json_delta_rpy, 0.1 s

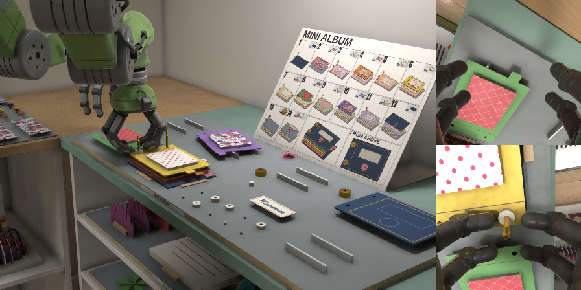R 369 192 838, 0 0 -100, -99 14 0, 23, tips 18 -20 131, 18 19 131, -18 19 131, -18 -19 131. L 403 397 888, 0 0 -100, 89 46 0, 85, tips 18 51 147, 18 -51 147, -18 -51 147, -18 51 147. Base. Camera -225 -936 1277, 55 77 -32, 81 -58 1

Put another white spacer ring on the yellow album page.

{"right": {"position": {"x": 0.0, "y": 0.0, "z": 10.0}}}
